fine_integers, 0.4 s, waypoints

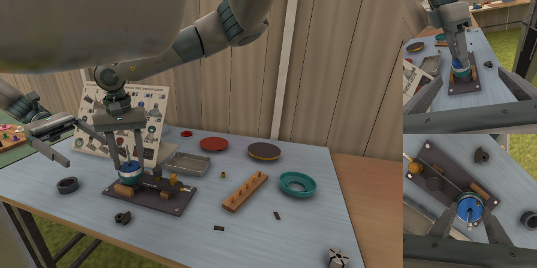R 305 183 91, 0 0 -100, -53 85 0, 57. L 272 307 129, 0 -91 -41, -100 0 0, 128. Base. Camera -105 -228 431, 83 36 -42, 38 -92 -2
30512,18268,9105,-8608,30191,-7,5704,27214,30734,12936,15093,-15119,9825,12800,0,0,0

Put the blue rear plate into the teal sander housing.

30539,18298,9126,-8611,30182,-54,7105,27214,30711,12961,15097,-15124,9822,12800,12,17,3
